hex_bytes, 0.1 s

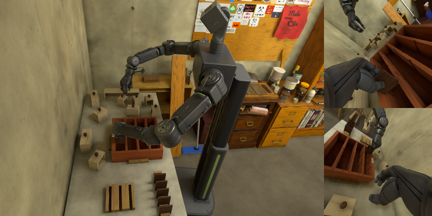R -157 837 1246, 0 100 0, -38 -1 -92, 30, tips 13 18 105, 20 61 105, 5 61 105, -8 34 55, -18 33 50. L -160 935 918, -5 99 9, 17 10 -98, 4, tips 12 -30 104, 19 -47 105, 5 -47 105, -8 -36 47, -18 -35 43. Base. Camera 1068, 5 61 79, 100 -9 0

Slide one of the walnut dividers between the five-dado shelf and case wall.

8008008008008008009F88008008008008008008008008008008008008008008007FD80A81F8188107FDFFF800800800800800800800800800800800800800800800800800800
